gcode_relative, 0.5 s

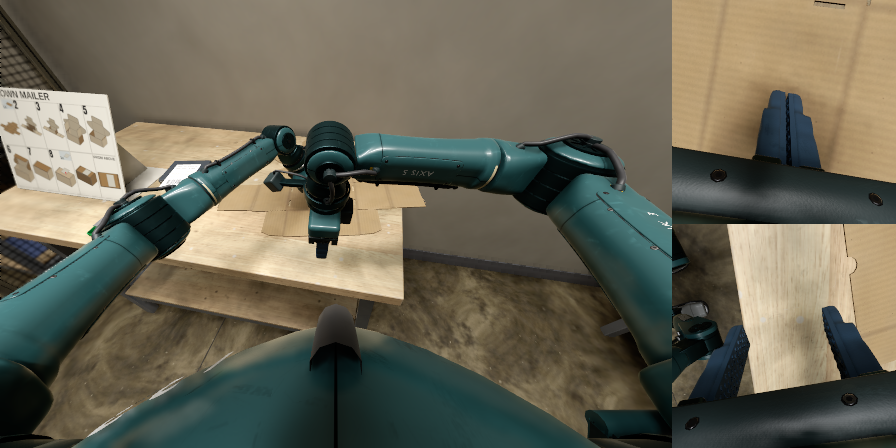R 398 27 119, 16 9 -98, 99 -2 16, 60. L 650 40 49, 26 -43 -86, -96 -2 -28, 1. Base. Head 0 47. Camera 109 0 470, 68 0 -73, 0 -100 0

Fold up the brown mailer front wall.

T1 G91 G1 X-16.8 Y4.9 Z-16.2 A3.2 B-4.1 C1.0 S60.0
T2 G91 G1 X0.1 Y-3.6 Z-34.3 A0.0 B0.0 C0.0 S0.0
